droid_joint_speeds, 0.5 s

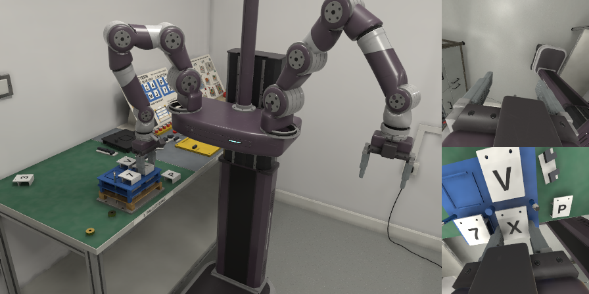R joints 37 20 54 127 0 -21 54, 183 -279 120, 0 0 -100, -100 0 0, 52. L joints 72 24 -2 118 0 41 -72, 173 529 324, 0 0 -100, 0 -100 0, 94. Torso joints 847. Base. Camera 1167 547 817, -80 -42 -43, -48 88 4

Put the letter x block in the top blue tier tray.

[0.01, 0.02, 0.01, -0.02, 0.00, -0.01, -0.01, 0.55, 0.00, 0.00, 0.00, 0.00, 0.00, 0.00, 0.00, 0.00, 0.000, 0.000, 0.000, 0.000]
